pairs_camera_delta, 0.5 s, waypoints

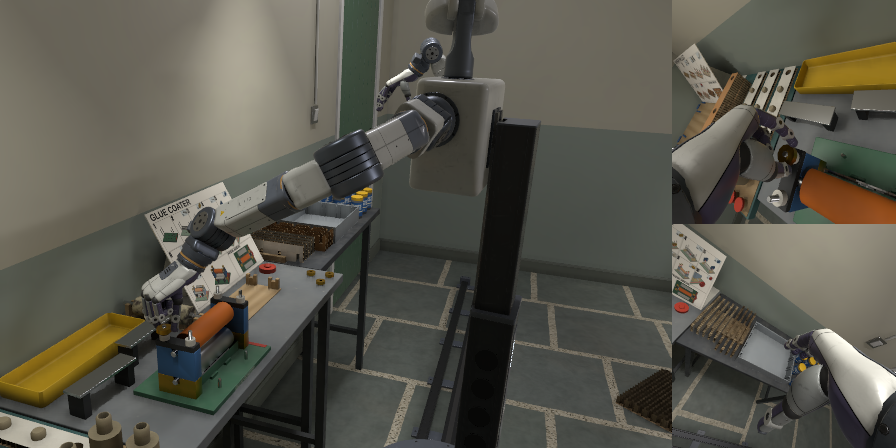R 203 -393 1884, -4 95 30, -91 -15 38, 96, tips 15 -12 123, 21 106 124, 4 106 125, -13 107 122, -28 104 102. L -346 202 1110, -3 95 30, 90 -11 43, 7, tips 4 -30 126, 29 -58 125, 6 -45 69, -10 -42 61, -22 -41 55. Base. Camera 701, 4 -95 -30

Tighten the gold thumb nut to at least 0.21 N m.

R: position x=+0 y=+0 z=-2 rotation rx=+0.1 ry=+0.0 rz=+0.0 | L: position x=-1 y=+3 z=-3 rotation rx=-0.1 ry=+0.1 rz=+0.0 grip=+12 thumb thumb_x=+13 thumb_y=+7 thumb_z=-2 index index_x=-13 index_y=-11 index_z=+0 middle middle_x=+0 middle_y=+0 middle_z=-1 ring ring_x=+0 ring_y=+0 ring_z=+0 little little_x=+0 little_y=+0 little_z=-1 | base forward=+0 left=+0 turn_left=+0.0
